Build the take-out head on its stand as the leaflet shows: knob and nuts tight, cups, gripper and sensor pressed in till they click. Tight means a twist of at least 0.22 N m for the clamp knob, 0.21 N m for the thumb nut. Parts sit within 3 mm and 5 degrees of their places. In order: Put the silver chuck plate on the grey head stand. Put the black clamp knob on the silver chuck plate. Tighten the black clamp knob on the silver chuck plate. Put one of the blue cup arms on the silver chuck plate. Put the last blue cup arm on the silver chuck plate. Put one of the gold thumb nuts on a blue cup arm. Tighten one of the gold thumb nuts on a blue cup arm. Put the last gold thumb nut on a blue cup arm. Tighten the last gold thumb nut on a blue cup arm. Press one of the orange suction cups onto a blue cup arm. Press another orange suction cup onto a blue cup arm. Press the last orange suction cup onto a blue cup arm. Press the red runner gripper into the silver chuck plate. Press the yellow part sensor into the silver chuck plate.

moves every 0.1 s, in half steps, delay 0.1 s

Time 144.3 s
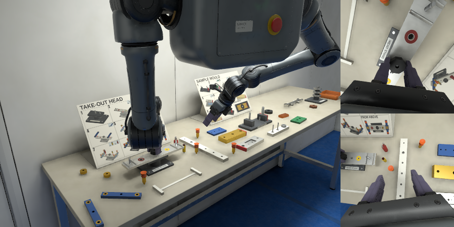C521 R542621539457584532561500579066e649541515 L479645511500600499421501561036e482582422

L503500503503536500500
L503500503501536498500
L503500503500534500500
L503500503500534500500
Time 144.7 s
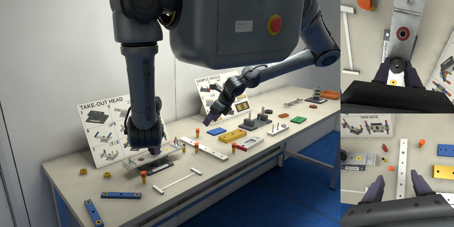C521 R542621539457584532561500579066e649541515 L479645511500600499440501580036e481582423

L503500503501540498500
L503500503501566498500
L503502503501588498500
L503502503501574498500
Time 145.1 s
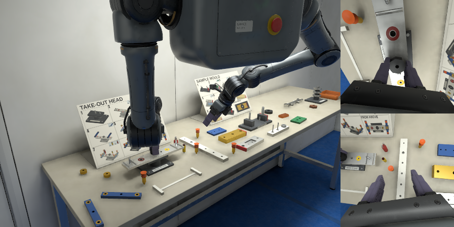C521 R542621539457584532561500579066e649541515 L479645511500600499473501596036e480581424

L502500501501548498500
L503500500500536500500
L503500500500534500500
L503500500500536500500
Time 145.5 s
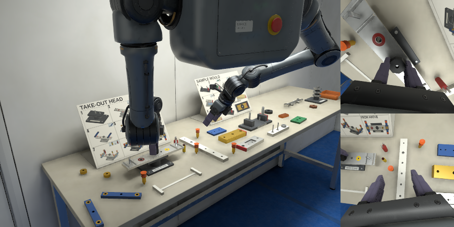C521 R542621539457584532561500579066e649541515 L479645511499600500517501599036e479581426

L503500500500540500500
L503502500500564500500
L503502500500592500500
L503502500500604500500
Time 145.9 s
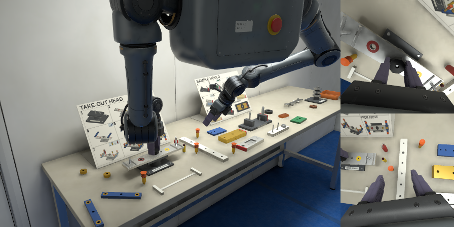C521 R542621539457584532561500579066e649541515 L479645512499600500552501586036e477581429

L503502500500600500500e482494519
L503502500500576500500e493498505
L501502498500548500500
L501502498500536500500e500498500
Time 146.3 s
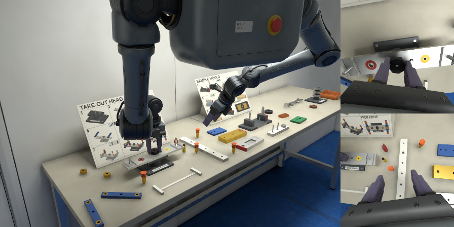C521 R542621539457584532561500579066e649541515 L479645512499600500595501531036e474580432

L501502498500534500500
L501502498500534500500e501500498
L501502498500532500512
L501502498498518499500e503500497
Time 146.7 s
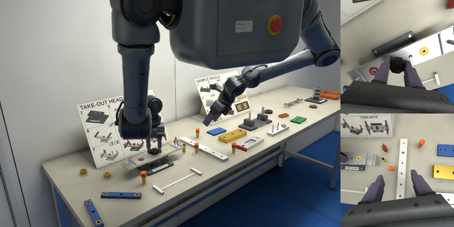C521 R542621539457584532561500579066e649541515 L479645512499600501600501503036e473579432

L501502498498506499500
L500500500500500500500
L499498502500492500500
L499500502500456500500
